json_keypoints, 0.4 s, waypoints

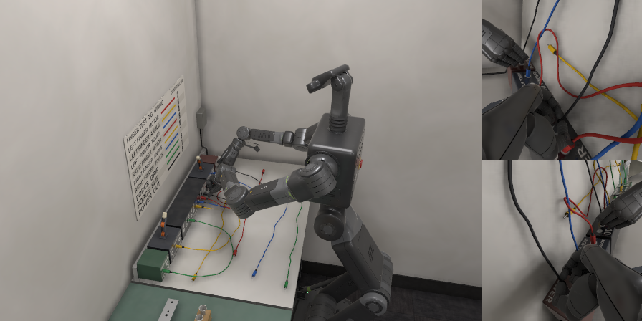R 595 -340 31, 64 -13 -76, -12 96 -26, 0, tips 18 36 106, 19 54 108, 6 43 74, -10 40 66, -22 39 60. L 567 -95 31, 59 26 -77, -11 96 24, 0, tips 18 -36 106, 19 -56 108, 6 -43 74, -10 -40 66, -22 -39 60. Base. Camera -180 1482 1296, 29 -80 -53, -94 -34 -1
{"right": {"points": [519.3, -324.6, 122.1, 596.6, -349.2, 33.2, 594.3, -330.1, 28.0], "thumb": [17.8, 35.6, 106.4], "index": [18.7, 54.3, 108.5], "middle": [6.4, 43.4, 73.9], "ring": [-9.8, 40.0, 65.8], "little": [-21.5, 38.9, 59.8]}, "left": {"points": [497.1, -126.0, 122.6, 566.3, -85.0, 33.0, 568.6, -104.2, 28.2], "thumb": [17.9, -36.3, 106.2], "index": [18.8, -56.3, 107.9], "middle": [6.3, -43.3, 74.2], "ring": [-9.9, -40.2, 66.2], "little": [-21.6, -39.4, 59.7]}, "base": [0.0, 0.0, 0.000]}

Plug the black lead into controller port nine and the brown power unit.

{"right": {"points": [525.6, -324.4, 124.1, 603.1, -349.1, 35.2, 600.7, -329.8, 30.1], "thumb": [18.2, 41.9, 103.3], "index": [20.0, 46.9, 104.4], "middle": [6.4, 43.4, 71.4], "ring": [-9.8, 40.0, 63.3], "little": [-21.0, 38.9, 57.3]}, "left": {"points": [504.5, -124.7, 123.1, 573.7, -83.7, 33.5, 576.0, -103.0, 28.7], "thumb": [18.1, -38.1, 104.9], "index": [19.8, -51.9, 106.5], "middle": [6.4, -43.2, 70.1], "ring": [-9.9, -40.2, 62.3], "little": [-20.5, -39.3, 56.4]}}
